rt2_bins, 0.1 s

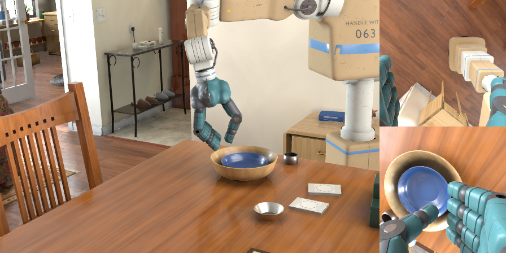R 344 -641 123, 9 21 -97, -33 -92 -22, 13, tips 0 -21 180, 43 18 184, 14 18 184, -14 18 184, -43 18 184. L 283 336 434, 0 1 -100, 0 -100 -1, 156, tips 0 97 180, 43 -93 183, 14 -93 183, -14 -93 183, -43 -93 183. Camera 1868 -1067 641, -93 20 -29, 22 97 -4

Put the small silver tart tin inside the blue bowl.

0 128 128 128 128 128 128 232 128 128 128 128 128 128 128 128 128 128 128 128 128 128 128 128 128 128 128 128 128 0 128 128 128 128 128 128 128 128 128 128 128 128 128 128 128
